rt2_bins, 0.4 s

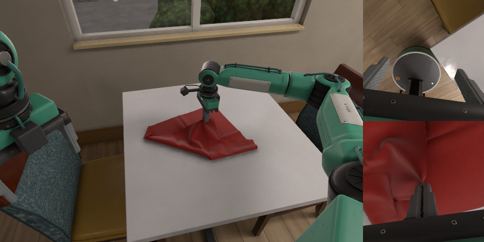R 524 -545 831, 0 -1 -100, 76 -66 1, 2. L 567 16 1112, 0 0 -100, 0 -100 0, 110. Camera 242 79 1428, 40 -62 -67, -84 -54 0

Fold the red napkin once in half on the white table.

0 118 174 181 122 131 79 255 128 128 128 128 128 128 0
